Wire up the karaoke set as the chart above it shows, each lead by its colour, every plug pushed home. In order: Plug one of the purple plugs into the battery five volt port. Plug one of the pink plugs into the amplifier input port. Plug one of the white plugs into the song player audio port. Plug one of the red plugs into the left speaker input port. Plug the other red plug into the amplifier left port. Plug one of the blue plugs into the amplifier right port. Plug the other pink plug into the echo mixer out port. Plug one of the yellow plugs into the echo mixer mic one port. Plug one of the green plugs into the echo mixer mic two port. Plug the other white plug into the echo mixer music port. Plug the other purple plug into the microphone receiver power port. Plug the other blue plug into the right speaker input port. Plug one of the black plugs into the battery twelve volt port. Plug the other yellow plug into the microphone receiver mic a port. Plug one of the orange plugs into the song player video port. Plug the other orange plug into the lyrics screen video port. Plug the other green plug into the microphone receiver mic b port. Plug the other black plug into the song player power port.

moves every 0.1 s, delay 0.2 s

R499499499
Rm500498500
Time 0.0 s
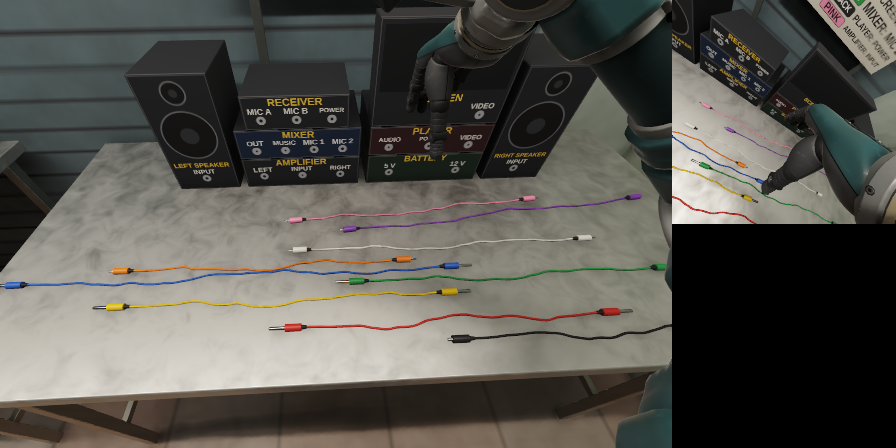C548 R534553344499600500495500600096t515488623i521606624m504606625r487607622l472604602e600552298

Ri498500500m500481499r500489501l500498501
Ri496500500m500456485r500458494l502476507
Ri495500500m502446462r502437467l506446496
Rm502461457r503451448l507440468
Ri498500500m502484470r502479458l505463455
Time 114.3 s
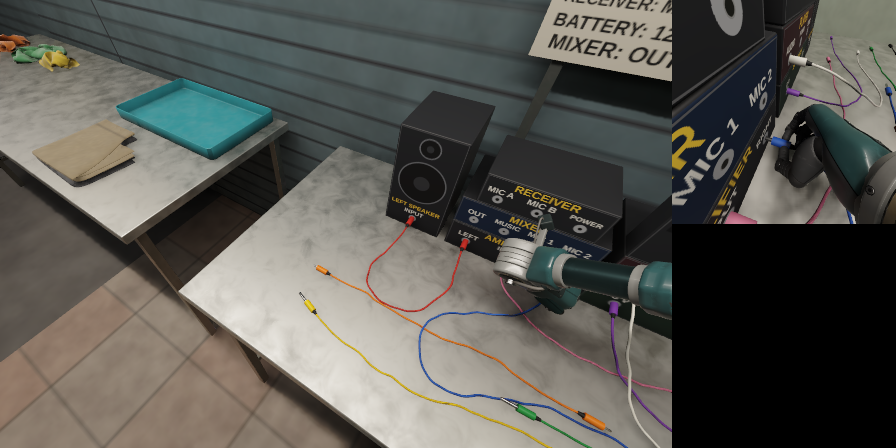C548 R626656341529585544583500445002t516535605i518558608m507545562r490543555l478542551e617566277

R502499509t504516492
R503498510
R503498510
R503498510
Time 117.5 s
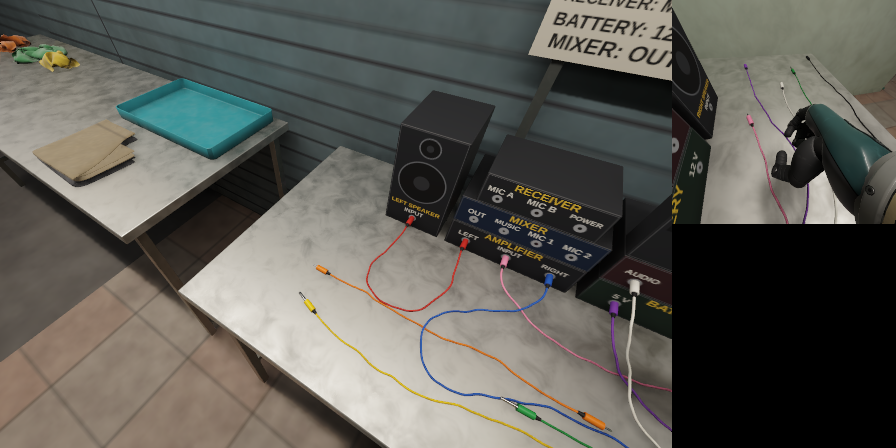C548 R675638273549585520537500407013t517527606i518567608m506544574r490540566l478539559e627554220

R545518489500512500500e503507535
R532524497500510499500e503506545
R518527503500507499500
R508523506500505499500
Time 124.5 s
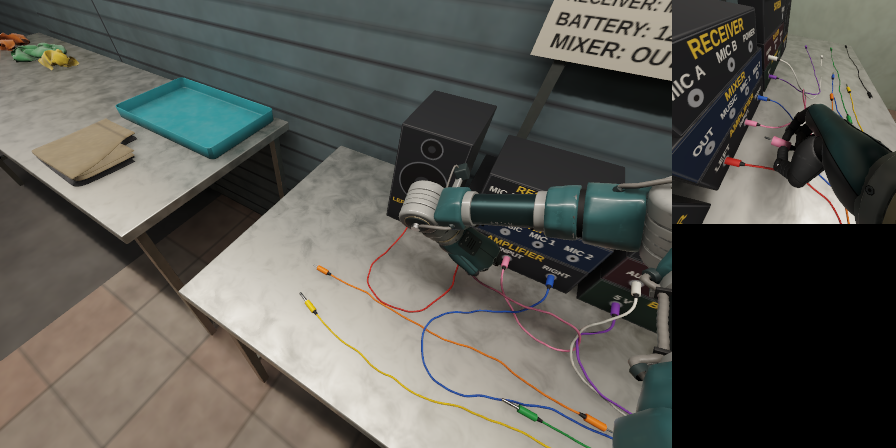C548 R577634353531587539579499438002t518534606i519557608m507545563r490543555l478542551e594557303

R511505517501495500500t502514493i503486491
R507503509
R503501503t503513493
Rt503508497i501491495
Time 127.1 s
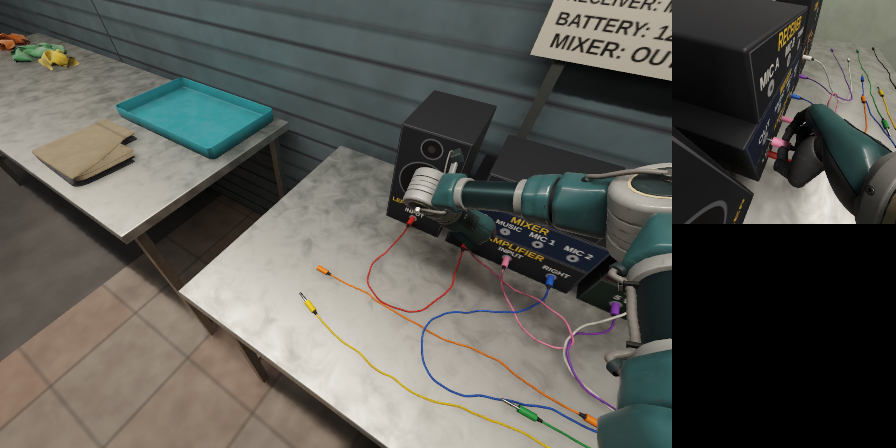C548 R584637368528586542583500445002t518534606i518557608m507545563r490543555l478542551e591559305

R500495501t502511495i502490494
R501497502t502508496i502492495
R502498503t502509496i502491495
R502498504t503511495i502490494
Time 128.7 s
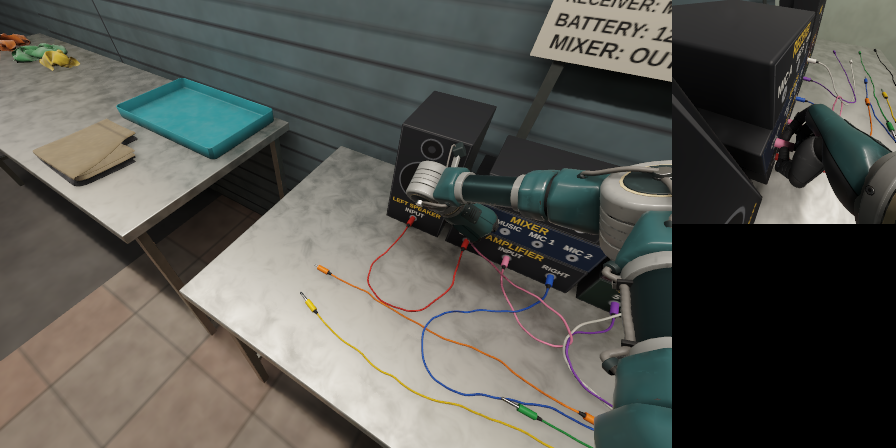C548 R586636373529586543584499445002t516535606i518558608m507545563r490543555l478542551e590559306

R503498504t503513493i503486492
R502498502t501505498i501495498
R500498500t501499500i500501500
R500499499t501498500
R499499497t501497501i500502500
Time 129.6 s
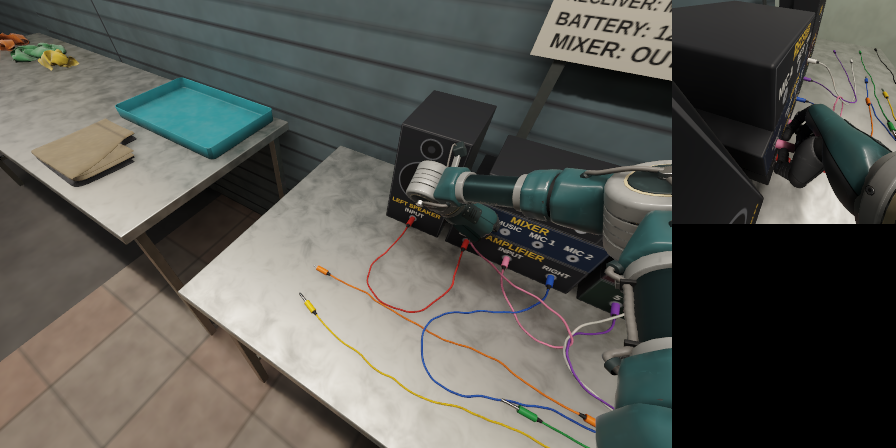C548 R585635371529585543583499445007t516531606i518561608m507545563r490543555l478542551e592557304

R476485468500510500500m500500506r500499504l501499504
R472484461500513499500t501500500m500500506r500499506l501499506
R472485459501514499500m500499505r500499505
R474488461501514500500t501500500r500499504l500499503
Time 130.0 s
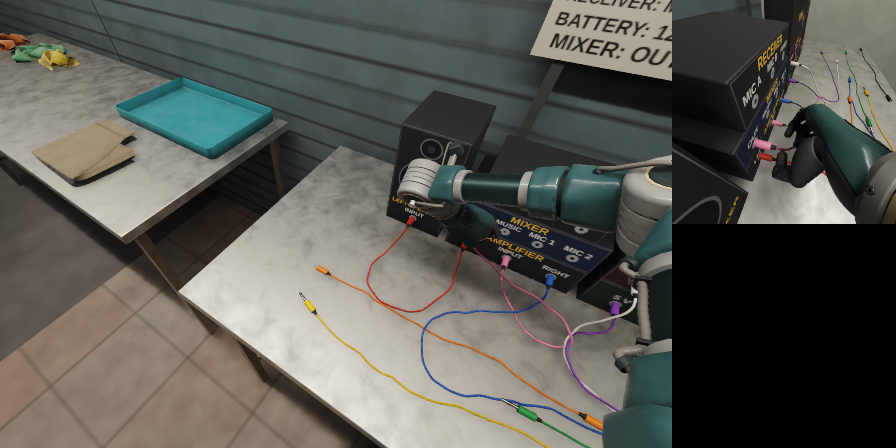C548 R577628359533585540577500437014t516527606i517567607m507544570r490541561l478540555e592555304

R479491468500512500500r500500502
R484494476499510499500l500500501
R491497486r500500501
R496499495500502500500
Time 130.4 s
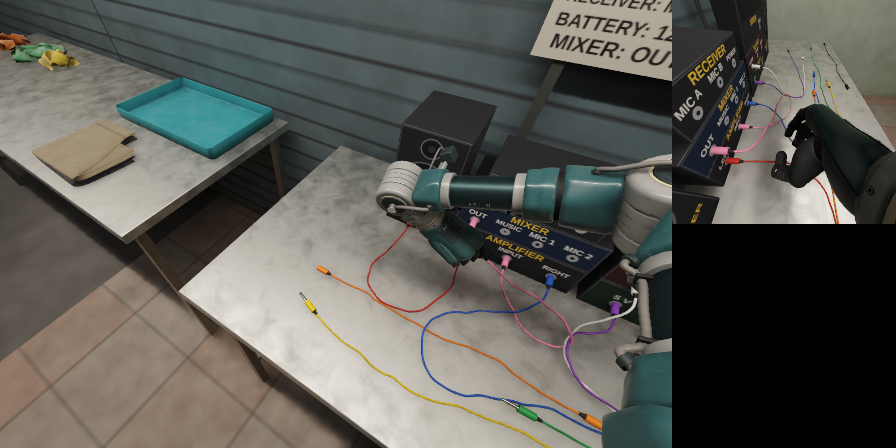C548 R568623345541585534565500424013t517527606i517567607m507543574r490540565l478539559e591556305

R499499498
hold
Re499495502 B500499499
B500495492
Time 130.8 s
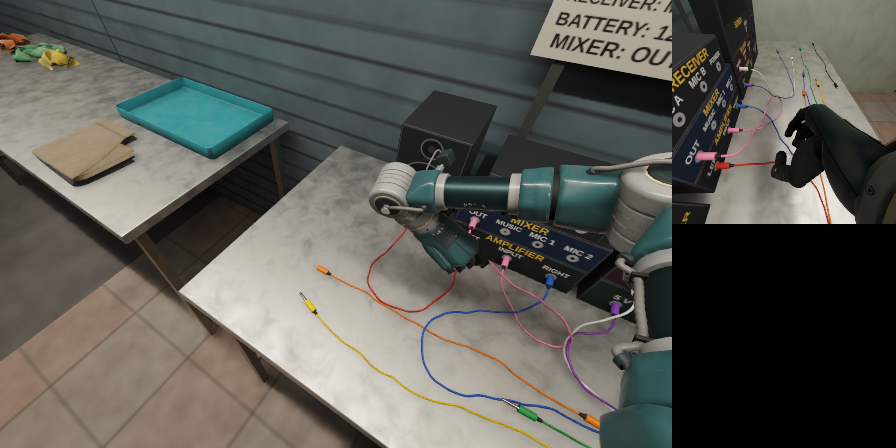C548 R567623342542584533562499421013t517527606i517567607m507543574r490540566l478539559e591555305

B499485478
B498474461
B496465447
B495459437
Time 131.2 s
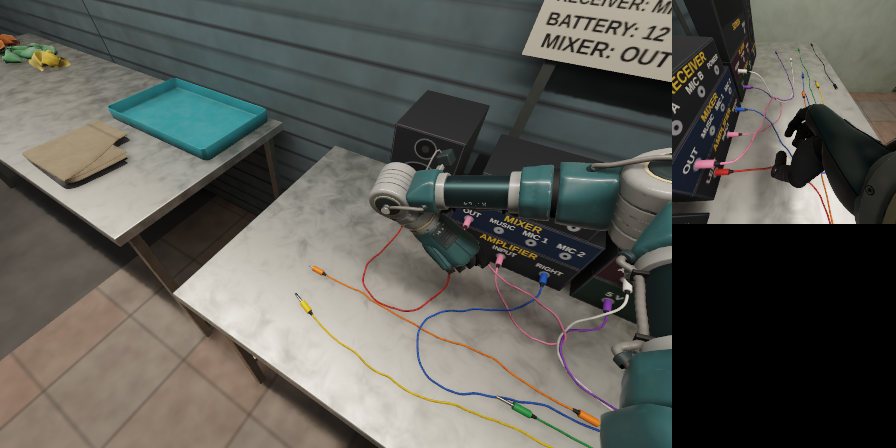C548 R568623342543584533562499421013t517527606i517567607m507543574r490540566l478539559e596554303

B495455432
B495454431
B495456433
B495460439
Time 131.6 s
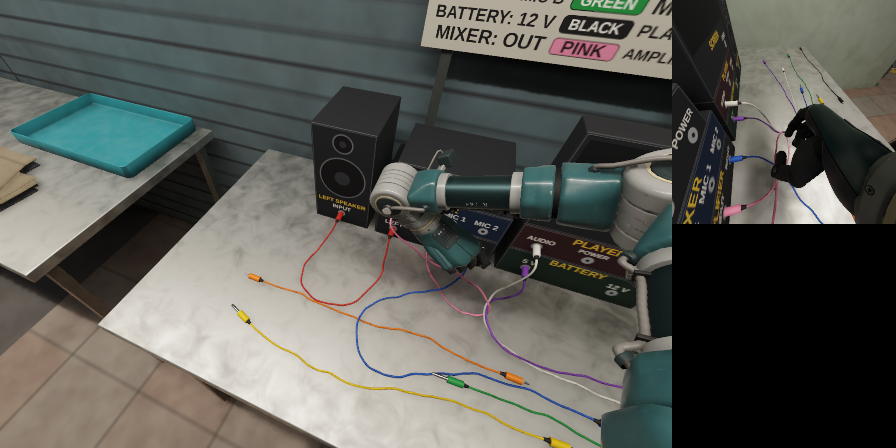C548 R567623342542585533562499421013t517527606i517567607m507543574r490540566l478539559e596554302

B496467449
B497476463
B499486479
hold
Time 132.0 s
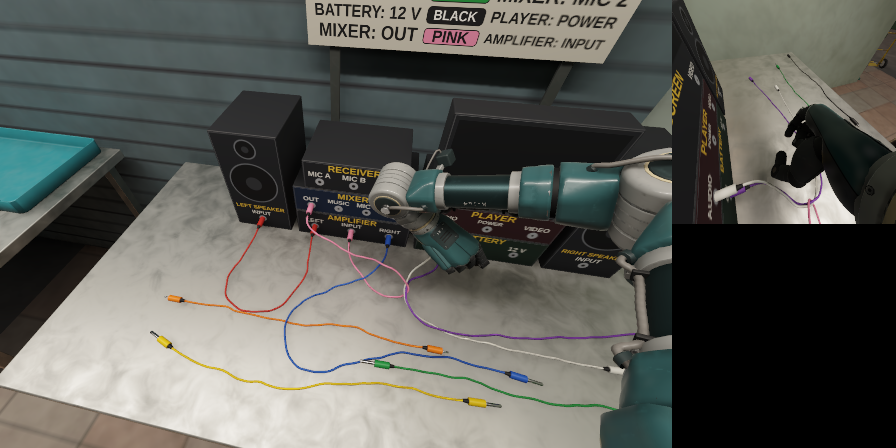C548 R566623342542585533562500422013t517527606i517567608m507543574r490540566l478539559e591554304

hold
hold
hold
hold
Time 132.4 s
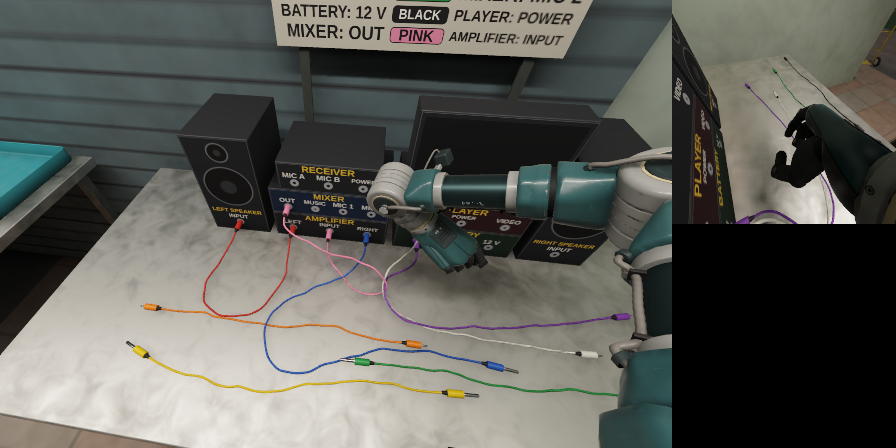C548 R566623342542584533562499422013t517527606i517567607m507543574r490540566l478539559e590554305

hold
hold
hold
R497502490500503500500e500498501
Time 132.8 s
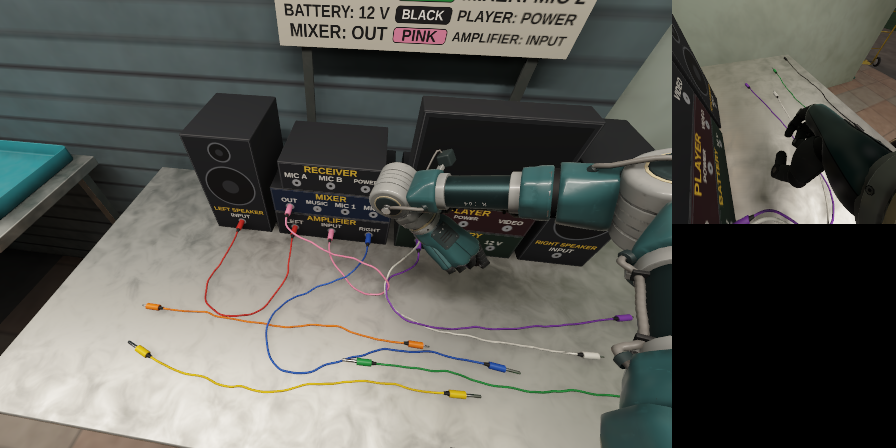C548 R567623342542585533562499421013t517527606i517567607m507543574r490540566l478539559e591554305

R495506480500507500500
R492510469500511500500
R490514461500514500500
R489518452500517500500
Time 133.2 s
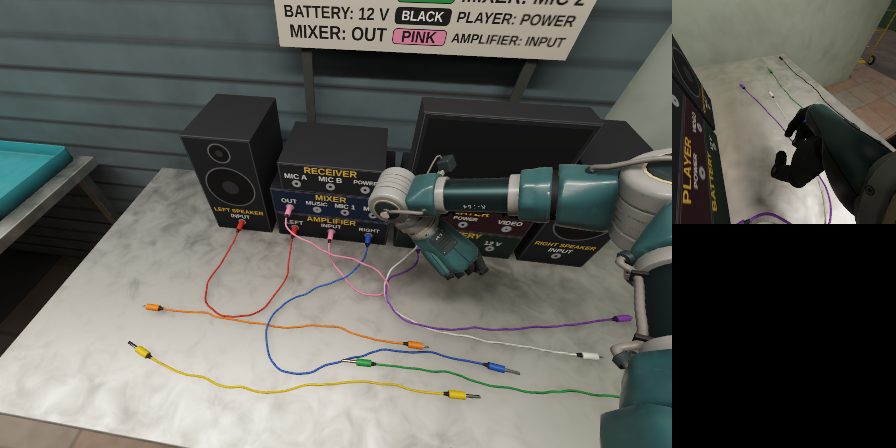C548 R565626337544585530556499417013t517527606i517567608m507543574r490540566l478539559e591556305

R488522445500519500500e494487505
R486523442500521500500e494487505
R484521443500522500500e501507499
R487522443499520501500
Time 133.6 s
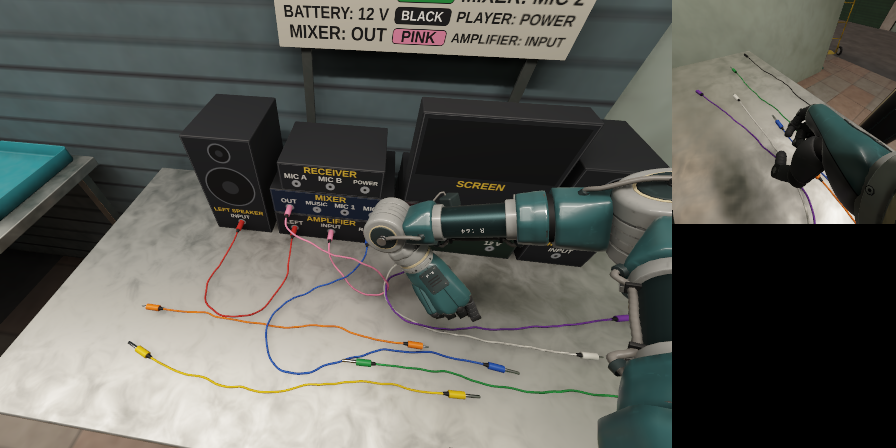C548 R561634315551584518534500406013t517527606i517567608m507543574r490540566l478539559e590556306

R489521447500519501500
R490524459500517501500e509523491
R492526474499514501500e506524492
R495523488500509500500
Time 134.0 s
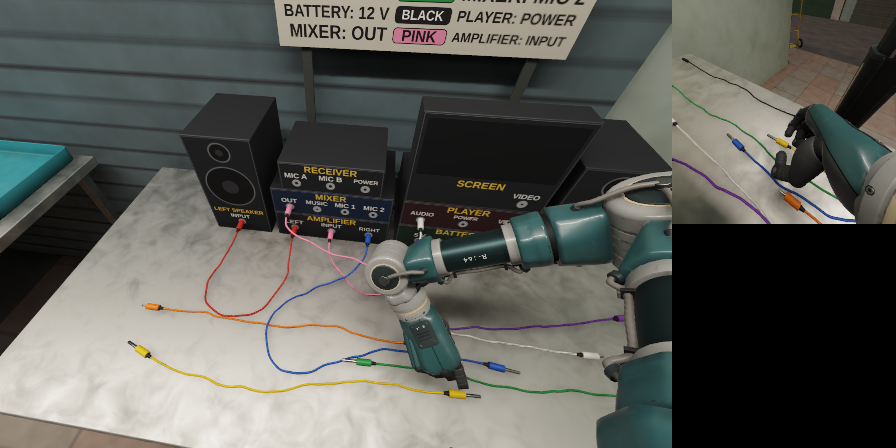C548 R556643292554584503505500400013t517527606i517567608m507543574r490540566l478539559e593565303

R497517496500506500500
R498509499
hold
hold
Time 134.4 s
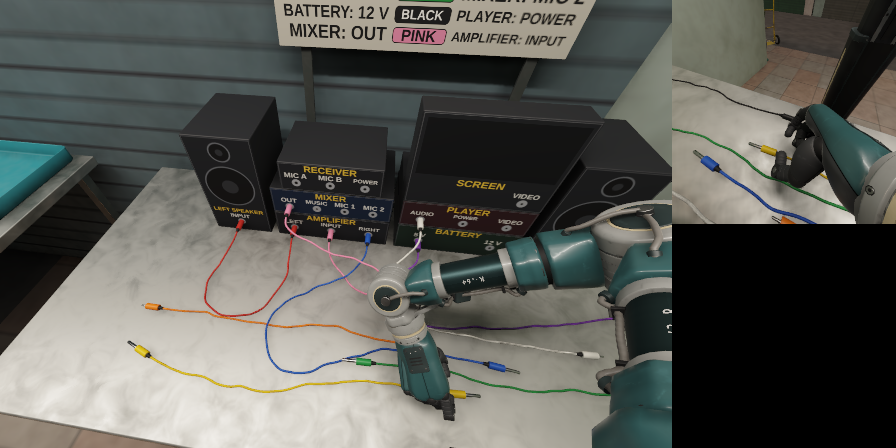C548 R554652287554584495492500400013t517527606i517567608m507543574r490540566l478539559e593570302

hold
hold
hold
R499500500
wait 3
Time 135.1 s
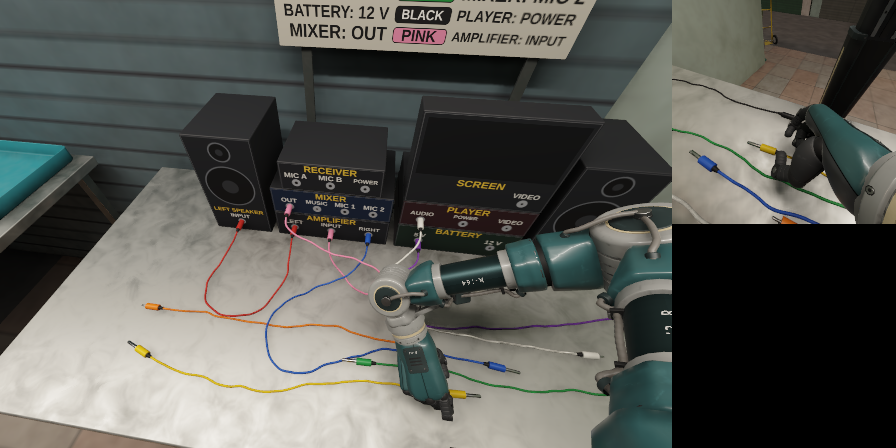C548 R554652287553585495492500400013t517527606i517567608m507543574r490540566l478539559e593570302

R502503499
R506508499
R510514499500501500500
R512518498
R510518498
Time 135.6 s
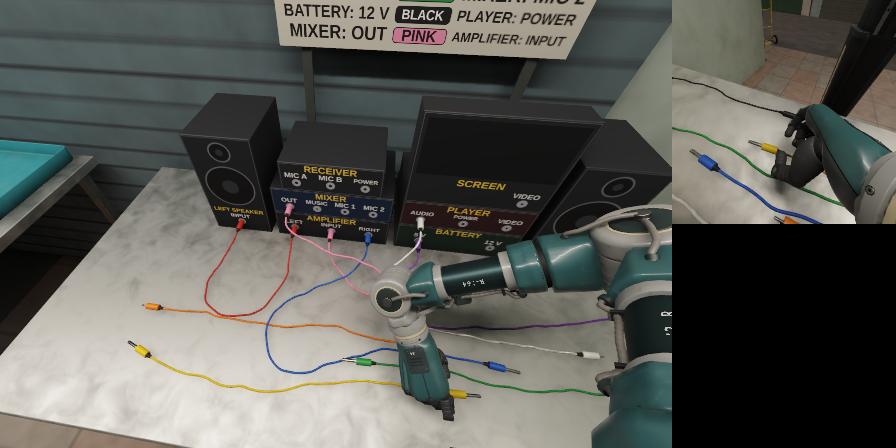C548 R556655287553585495492500400013t517527606i517567608m507543574r490540566l478539559e595571301

R506516500
R502512500
R500507500
hold
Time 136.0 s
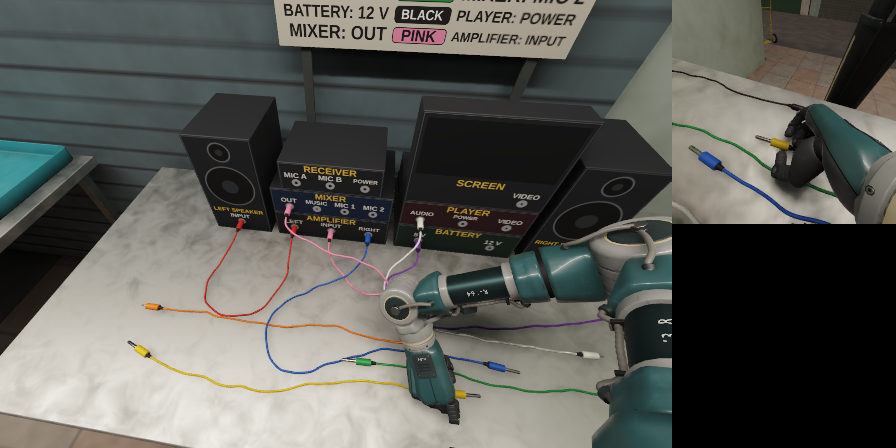C548 R560663287553585495491499400013t517527606i517567608m507543574r490540566l478539559e595575300

hold
Rt499500500m499500501
hold
hold
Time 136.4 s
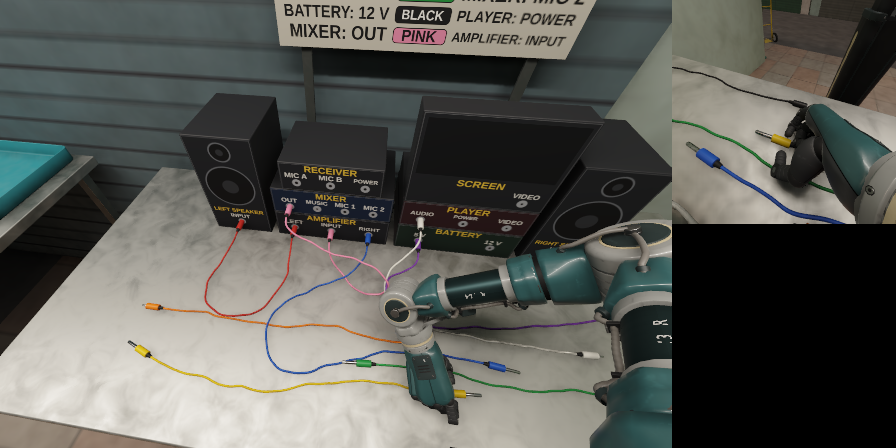C548 R560663288553585495491500400013t518527606i517567608m507543574r490540566l478539559e595575300

Rt499503500i500497500
Rt499505500i500495500
hold
Ri501495500
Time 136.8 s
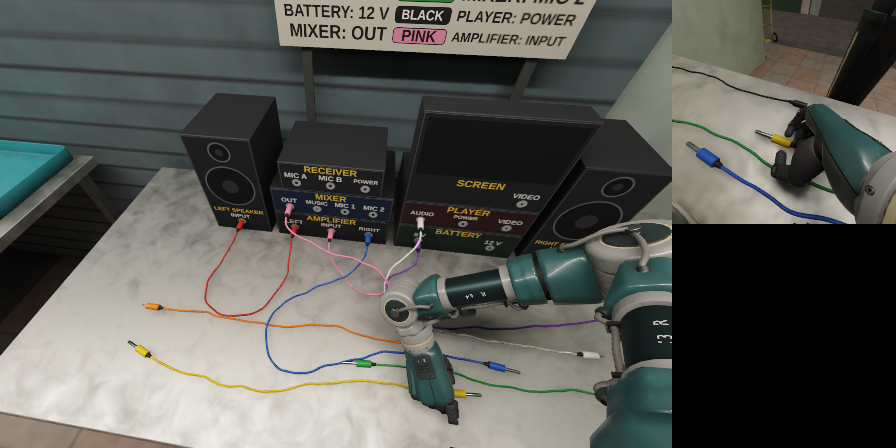C548 R560663288553585495491500400012t518528606i517566608m506543574r490540566l478539559e595575300

Ri501495500
Rt499502500i500497500
Rt500503500i500501500
Rt500503500
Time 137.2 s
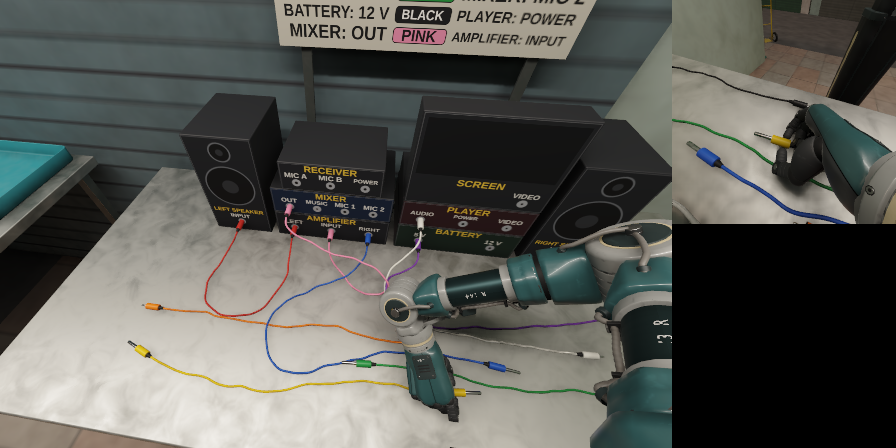C548 R560663288553585495491500400005t518532606i518560608m506543574r490540566l478539559e595575300

Rt500504500
hold
Rt500499500i500499500
Rt500504497i501494497m501500499r500500499l501500499
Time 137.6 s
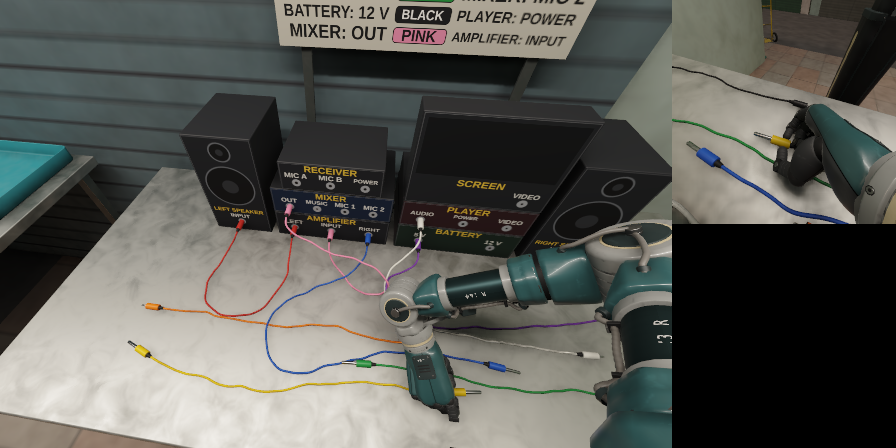C548 R560663288553585495491500400003t518534607i518562608m506543574r490540566l478539559e595575300

Rt501510494i502488494m501500497r500500497l501500497
Rt501515492i502485492
R499499498t500510495i501490495m500500497r500500497l501500497
R499494498t500508497i500493497m500500497r500500497
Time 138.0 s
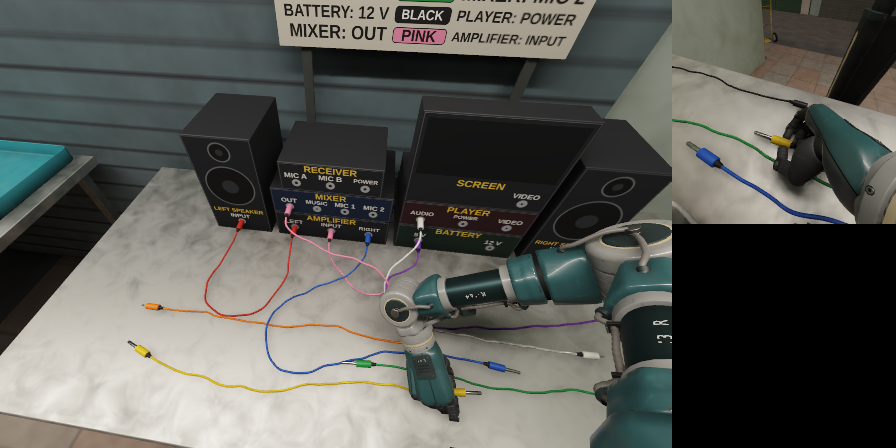C548 R560664288553585495491500400001t518535605i519559607m507543572r490540564l479539558e595575300

R498487498t500506498i499495498m500500497r500500497l500500498
R498478498500496500500t501506497m500500497r500500497l500500498
R497470500500492500500i501494497m500500497r500500497l500500498
R490467509500486500500m500500497l500501498
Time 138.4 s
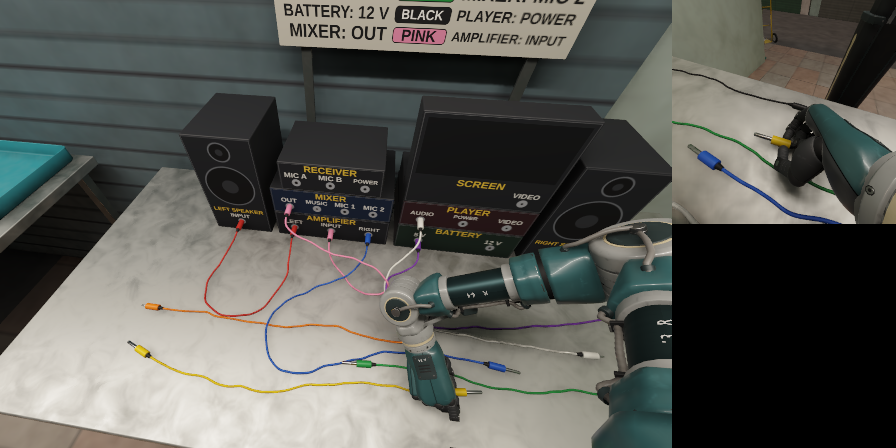C548 R559660287553585495492499400001t517536606i518559608m507543568r490540561l479539555e596572299

R481467520500480500500t501507497m500500497r500501498l500501498
R470471530500477499500t501508496i502492496e464483527
R463476537500475499500t501510495i502490495m500501498l500501499
R460481543500474500500t501509495i502491495r499501499e451484526
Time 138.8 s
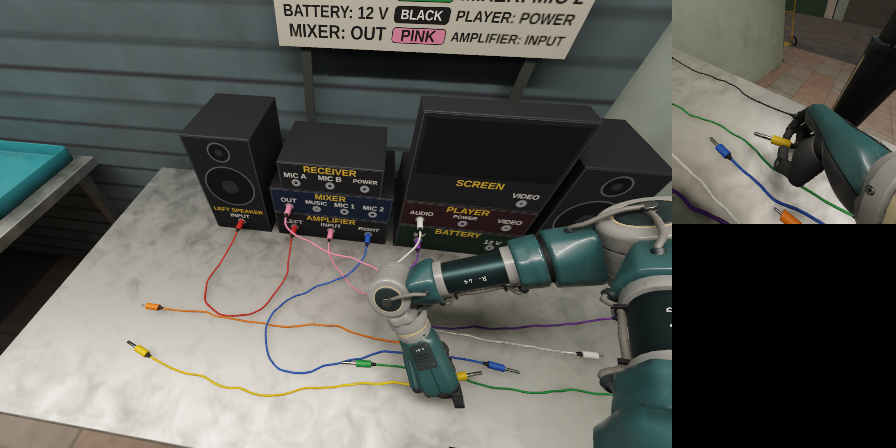C548 R554646294552585508516500401001t518536606i518559608m507543565r490540558l479540552e587565307

R460486546500474500500t501506497i501494497m500501499l500501499e447479523
R460492547500474500500m500501499r500501499l500501499e448484518
R459496546500473500500t501507497r500501499e453492512
R460496546501473500500t501509496i501492496r500502499e458494508
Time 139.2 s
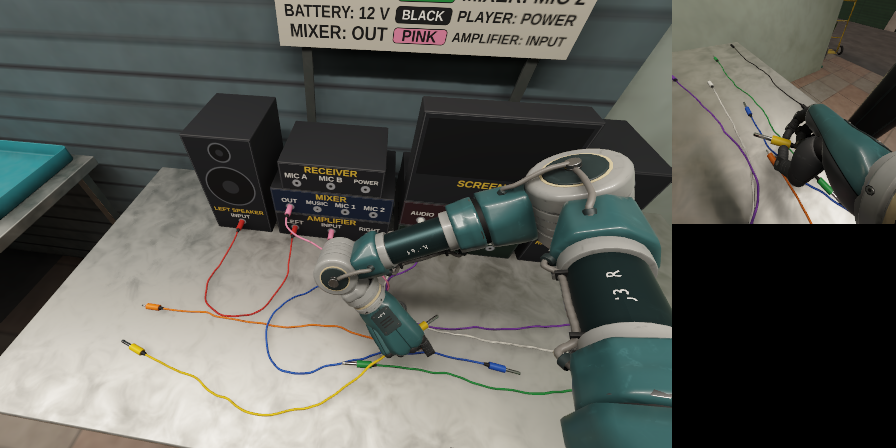C548 R537639313545585527552499415002t518535606i519559607m507545563r490541557l478541551e565558317

R461495545501473500500t501510495i501491495e461490506
R463492545500473500500t501512494i501489494
R465490547500474501500t502513493i502488493
R470492548500475501500t502514492i503487492
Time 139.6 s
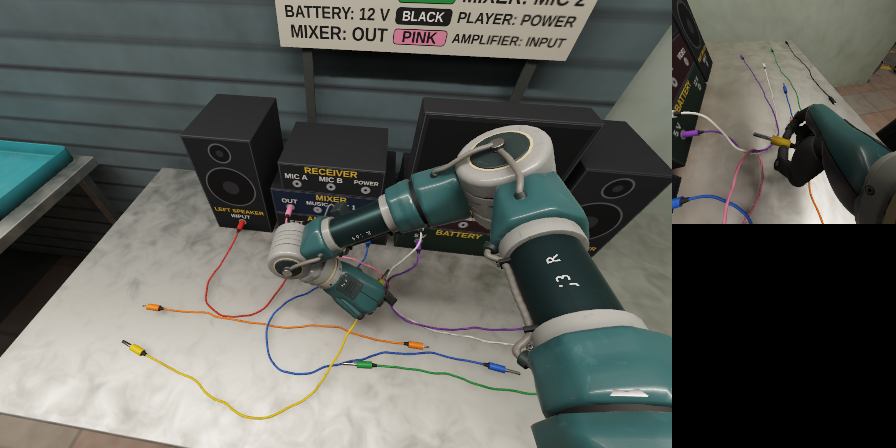C548 R520636334531585542582499442002t518536606i518559607m507545562r490543556l478542551e548554319

R478495548501477501500e489498500
R487500544501482500500
R496504537501487500500
R500505527501491501500
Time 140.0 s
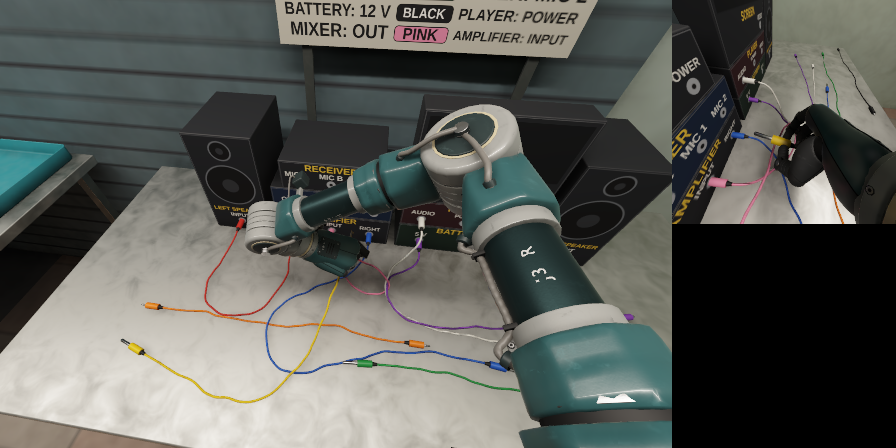C548 R508633355514586550596499474001t518536605i518559607m507545562r490543556l478542551e542552319

R502505517500494501500
R502504507
R501501501t501509495i502490495
R500500499501500500500t501505498i501494498
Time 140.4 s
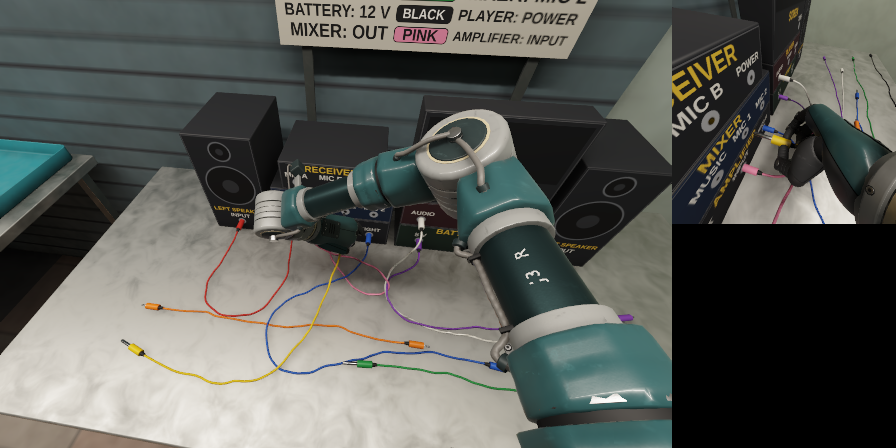C548 R507636366508586551599499485001t518536605i518559607m507545562r490543556l478542551e542553319

hold
Ri501494497
hold
hold
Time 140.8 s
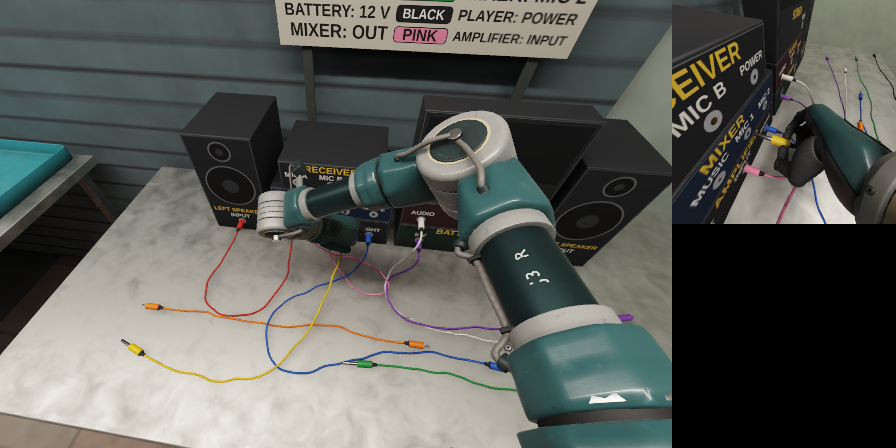C548 R508636366508585551599500486002t518535606i518559608m507545562r490543556l478542551e542553319

R499501500500501500500
R498502501500502500500
R497503502501503500500
R498504504501504500500
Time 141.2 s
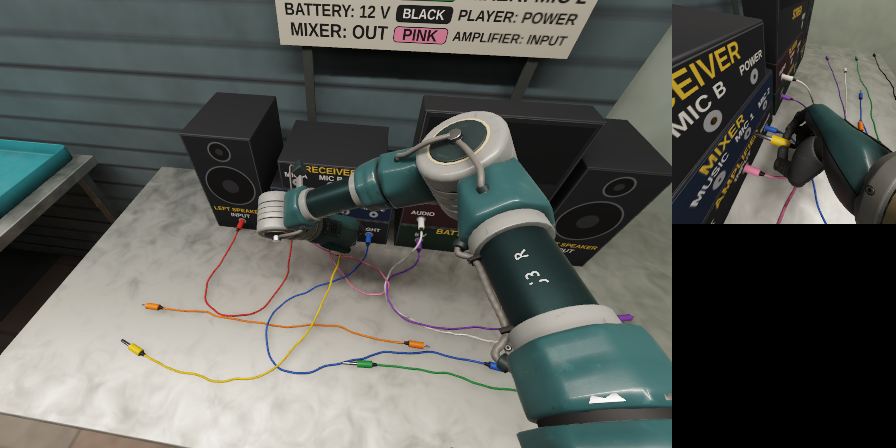C548 R508636366508585551599500485002t518535606i519559608m507545562r490543556l478542551e541554319

R499504503
R499502501500502500500
R499500502
R499500503
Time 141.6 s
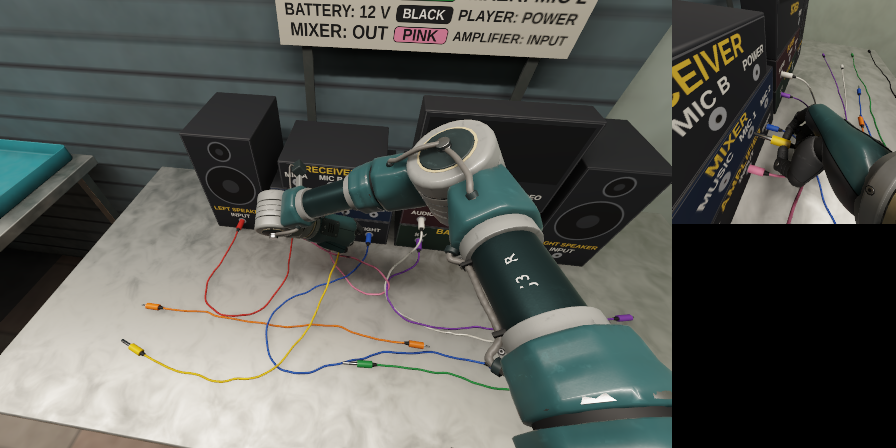C548 R507638368510585551598500481002t518535606i519559608m507545562r490543556l478542551e539556319

R500500503
R500499502
R500499501
hold
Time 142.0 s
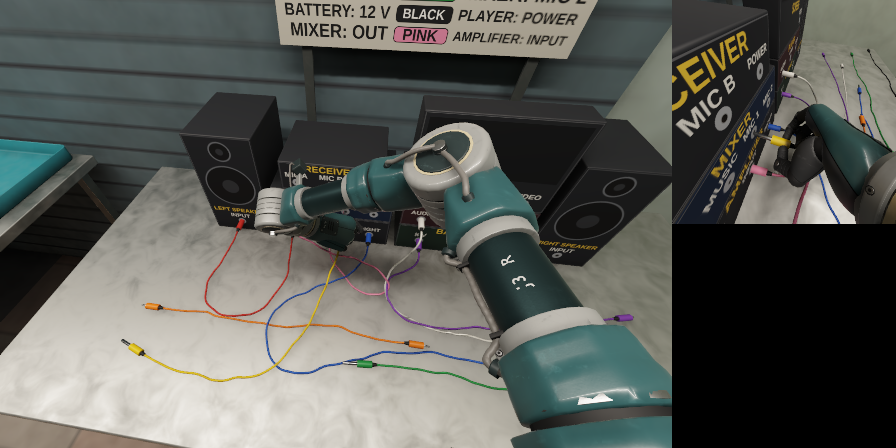C548 R507638370511585551598500480002t518535606i519559608m507545562r490543556l478542551e539556319

hold
hold
R499498499t500507497i501493496
R499496499
R500494499t501508496i502492496
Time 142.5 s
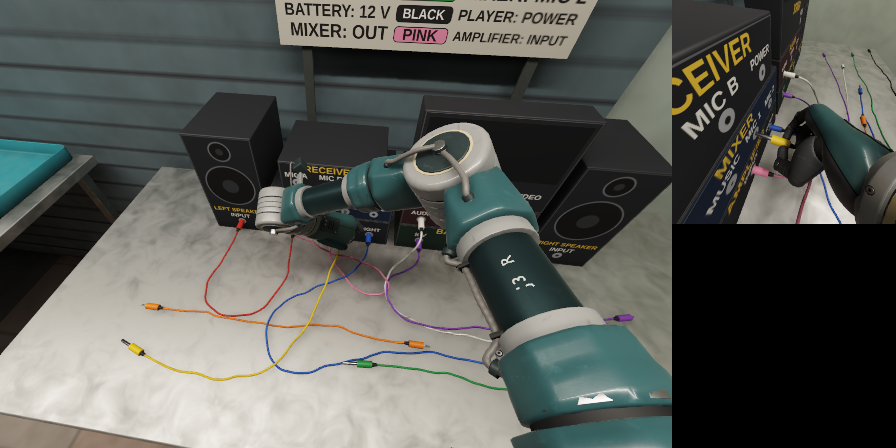C548 R507638370511585551598500480002t518535606i519559608m507545562r490543556l478542551e539556319

R500495500
R500497502
R500498503
R499499504
